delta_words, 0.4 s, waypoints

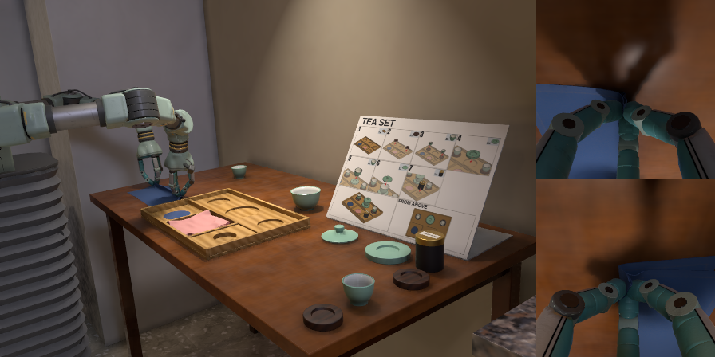R -328 415 1564, -12 98 17, -99 -11 -9, 0, tips 0 -8 148, 6 6 148, -4 6 149. L -453 415 1748, 12 98 -17, 44 11 89, 0, tips 0 6 147, 7 -6 148, -7 0 148. Base. Camera 442, -2 24 97, 100 7 0

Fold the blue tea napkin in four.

R left 14 up 25 near 12 tipaway 0t500511494i488491492m513489491 L left 15 up 24 near 11 tipaway 0t500491495i487510492m514504492 B500500500
